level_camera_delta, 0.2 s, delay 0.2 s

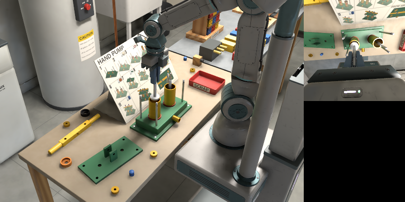R 12 732 1077, 0 100 0, 59 0 80, 12. Base. Camera 965, 0 61 79, 100 0 0

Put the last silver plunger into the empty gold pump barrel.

R500527502500500500497
